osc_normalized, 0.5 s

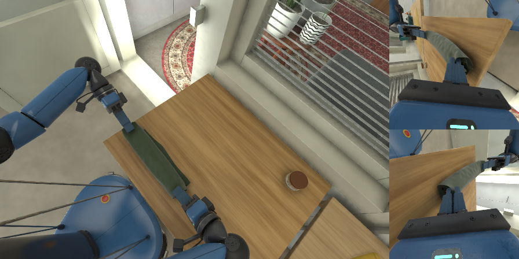R 357 -142 52, 0 84 -54, 0 54 84, 7. L 360 138 51, 0 -84 -54, 0 54 -84, 2. Base. Camera 293 -200 679, 35 27 -90, 76 -65 9

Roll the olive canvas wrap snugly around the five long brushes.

[-0.053, 0.002, -0.073, 0.000, 0.000, 0.000, 0.84, -0.027, -0.006, -0.050, 0.000, 0.000, 0.000, 0.99, 0.000, 0.000, 0.000]
